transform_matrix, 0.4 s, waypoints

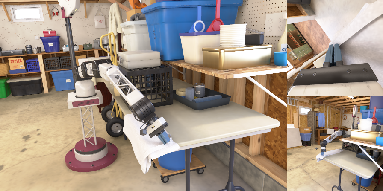R 348 -1349 765, 42 -49 -76, -61 46 -64, 3. Camera -3 -2274 1270, 25 93 -27, 96 -28 -6
matrix: -0.669 -0.615 0.418 0.348 -0.735 0.464 -0.494 -1.349 0.110 -0.638 -0.762 0.765; gripper: 0.003

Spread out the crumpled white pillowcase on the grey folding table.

matrix: -0.668 -0.620 0.412 0.348 -0.736 0.467 -0.491 -1.349 0.112 -0.631 -0.768 0.764; gripper: 0.024
